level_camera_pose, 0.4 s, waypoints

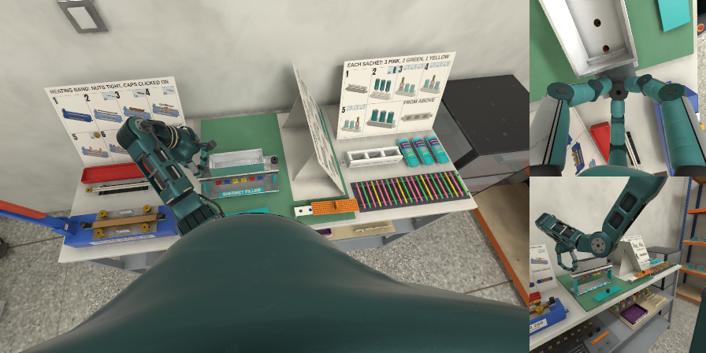R -210 661 384, 16 99 -5, -63 7 -77, 19, tips 0 -17 151, 15 9 152, -16 9 150. Base. Head -7 62. Camera 823, 0 88 47, 100 0 0
R448665346516599495437507423019t500500500i500500500m500500500 B500500500 E500500

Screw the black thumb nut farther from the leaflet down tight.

R447665346515599504481507402037t500493502i506504501m494503502
